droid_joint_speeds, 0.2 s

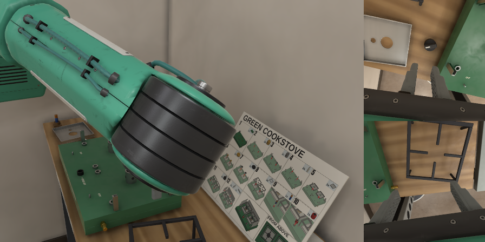R joints 58 75 -95 144 -125 76 -106, 292 -292 252, 0 0 -100, 0 -100 0, 90. L joints -26 36 14 127 43 -100 18, 306 411 177, 0 -7 -100, 10 -99 7, 24. Torso joints 887. Base. Camera 32 -901 717, 45 79 -42, 87 -48 3

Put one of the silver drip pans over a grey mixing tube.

[0.00, 0.00, 0.00, 0.00, 0.00, 0.00, 0.00, 0.18, -0.27, 0.08, 0.36, 0.08, 0.00, 0.02, -0.25, 0.78, 0.000, 0.000, 0.000, 0.00]
